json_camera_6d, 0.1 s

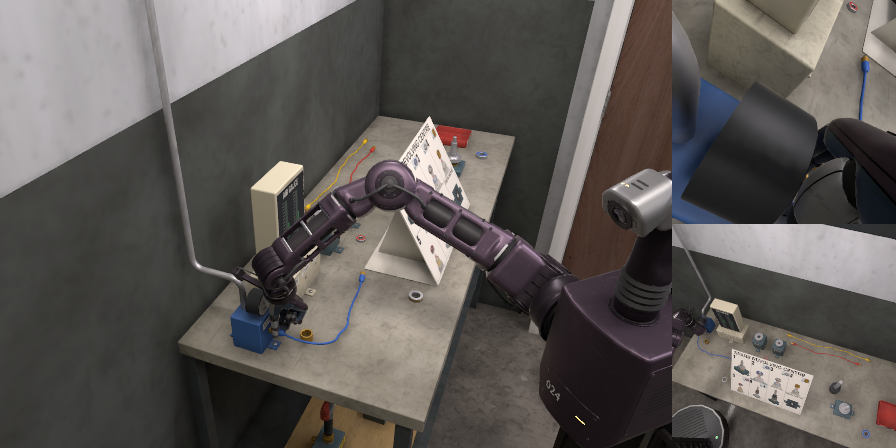R -121 222 1179, -23 92 31, 48 -17 86, 8, tips 10 29 104, 19 48 105, 7 49 104, -8 36 47, -18 35 43. Base. Camera 878, 1 -84 -54
{"arm": {"position": [-0.121, 0.222, 1.179], "rotation": [-0.846, -0.349, 0.404, 0.481, -0.171, 0.860], "gripper": 0.008, "thumb": [0.010, 0.029, 0.104], "index": [0.019, 0.048, 0.105], "middle": [0.007, 0.049, 0.104], "ring": [-0.008, 0.036, 0.047], "little": [-0.018, 0.035, 0.043]}, "base": [0.000, 0.000, 0.000]}

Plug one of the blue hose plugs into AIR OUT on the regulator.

{"arm": {"position": [-0.128, 0.221, 1.180], "rotation": [-0.831, -0.360, 0.423, 0.503, -0.163, 0.849], "gripper": 0.000, "thumb": [0.021, 0.062, 0.086], "index": [0.017, 0.035, 0.099], "middle": [0.004, 0.033, 0.095], "ring": [-0.008, 0.036, 0.047], "little": [-0.018, 0.035, 0.043]}, "base": [0.000, 0.000, 0.000]}
